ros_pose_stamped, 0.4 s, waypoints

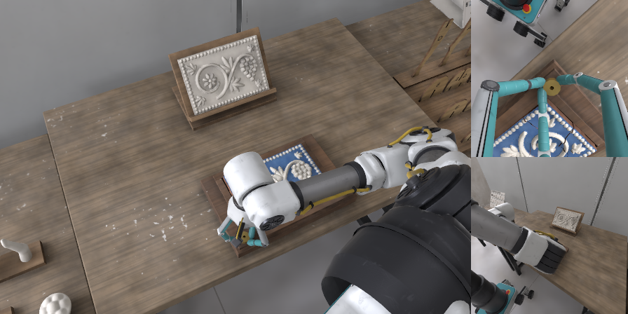R 310 -179 57, -1 0 -100, 100 3 -1, 19, tips 0 -14 198, 17 9 198, -12 -7 195. Base. Camera 51 97 997, 40 -37 -84, -68 -73 0
pose: {position: {x: 0.3095, y: -0.1787, z: 0.0568}, orientation: {x: -0.697, y: -0.717, z: 0.003, w: 0.003}}
gripper: {position: 0.0189}
thumb: {thumb_x: 0.0000, thumb_y: -0.0140, thumb_z: 0.1980}
index: {index_x: 0.0170, index_y: 0.0094, index_z: 0.1985}
middle: {middle_x: -0.0123, middle_y: -0.0070, middle_z: 0.1953}
base: {forward: 0.0000, left: 0.0000, turn_left: 0.000}

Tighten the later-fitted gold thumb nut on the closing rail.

pose: {position: {x: 0.3121, y: -0.1775, z: 0.0569}, orientation: {x: -0.747, y: -0.665, z: 0.002, w: 0.003}}
gripper: {position: 0.0036}
thumb: {thumb_x: 0.0000, thumb_y: -0.0039, thumb_z: 0.1947}
index: {index_x: -0.0051, index_y: -0.0014, index_z: 0.1901}
middle: {middle_x: 0.0041, middle_y: 0.0051, middle_z: 0.1934}
base: {forward: 0.0001, left: 0.0001, turn_left: 0.000}
